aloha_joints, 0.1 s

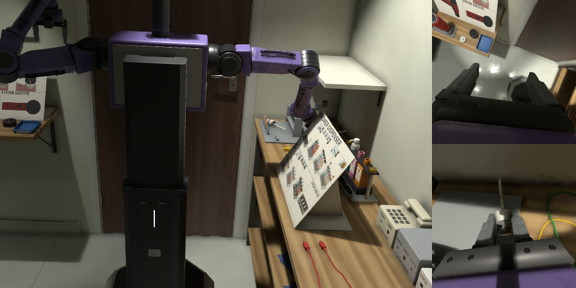R joints 4 93 128 88 -145 -55 -42, 363 -742 59, 25 -73 -63, -95 -32 0, 31. L joints 107 124 125 138 -21 -138 -102, 257 449 453, 41 14 -90, 19 -98 -7, 94. Torso joints 829. Base. Camera -1521 -147 828, 91 -4 -41, -2 -100 5
[1.859, 2.157, 2.190, 2.414, -0.362, -2.402, -1.779, 1.00, 0.077, 1.620, 2.227, 1.542, -2.526, -0.955, -0.736, 0.33, 0.829, 0.000, 0.000, 0.000]

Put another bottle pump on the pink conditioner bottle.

[1.860, 2.158, 2.189, 2.414, -0.363, -2.402, -1.780, 1.00, 0.083, 1.642, 2.227, 1.577, -2.462, -0.994, -0.715, 0.22, 0.829, 0.000, 0.000, 0.000]
